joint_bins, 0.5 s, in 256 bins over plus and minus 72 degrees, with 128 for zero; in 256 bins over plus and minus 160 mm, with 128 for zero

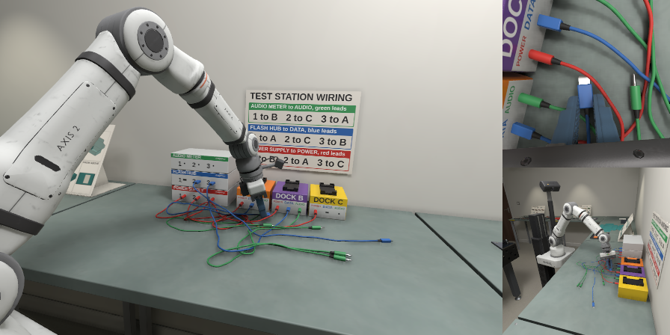R joints 11 33 94 -14 35 59, 678 -152 29, 27 -20 -94, -84 -52 -14, 15. Torso joints 400. Base. Camera -42 -416 324, 90 39 -20, 40 -92 4

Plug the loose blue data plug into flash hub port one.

132 122 108 140 151 95 0 128 128 128 128
